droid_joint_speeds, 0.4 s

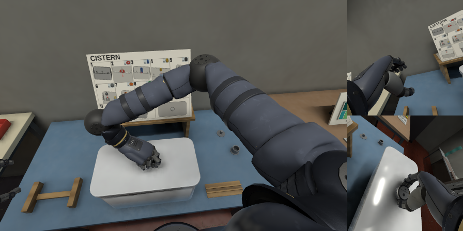R joints 86 9 -108 92 108 -102 -151, 380 -48 248, -7 5 -100, -61 -79 0, 44, tips 15 17 124, 24 76 125, 6 77 126, -10 40 63, -21 39 57. L joints -46 69 20 132 -7 -19 88, 458 312 331, 55 -31 -78, -82 0 -57, 65, tips 15 -7 124, 21 -86 125, 4 -86 125, -12 -87 122, -28 -90 109. Torso joints 810. Base. Head -26 49. Camera 119 -33 778, 59 -29 -76, -44 -90 0

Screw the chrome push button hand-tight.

[-0.10, 0.49, 0.17, 0.07, 0.42, 0.69, 1.38, 0.70, -0.001, 0.007, -0.003, -0.002, -0.009, -0.003, 0.001, -0.009, -0.003, 0.000, 0.000, -0.007, 0.000, 0.003, -0.005, -0.02, 0.00, 0.03, 0.00, 0.01, 0.01, 0.00, 0.33, 0.000, 0.000, 0.000, 0.000, 0.000, 0.000, 0.000, 0.000, 0.000, 0.000, 0.000, 0.000, 0.000, 0.000, 0.000, -0.003, 0.000, 0.000, 0.000, 0.00, 0.00]
